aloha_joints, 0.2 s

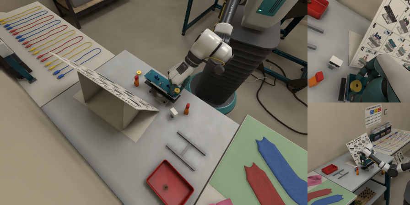R joints 59 -3 72 -22 -96 30, 663 -256 113, -5 4 -100, 81 -58 -6, 16, tips 16 25 124, 17 69 126, 6 44 67, -10 40 60, -22 39 53. Torso joints 249. Base. Camera 1043 -207 630, -46 -20 -87, -43 90 2
[1.023, -0.058, 1.265, -0.380, -1.673, 0.524, 0.17, 0.016, 0.025, 0.124, 0.017, 0.069, 0.126, 0.006, 0.044, 0.067, -0.010, 0.040, 0.060, -0.022, 0.039, 0.053, 0.249, 0.000, 0.000, 0.000]

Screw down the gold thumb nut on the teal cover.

[0.991, 0.067, 1.389, 0.054, -1.666, 0.067, 0.19, 0.016, 0.024, 0.124, 0.016, 0.069, 0.126, 0.006, 0.043, 0.072, -0.010, 0.040, 0.061, -0.021, 0.039, 0.055, 0.249, 0.000, 0.000, 0.000]
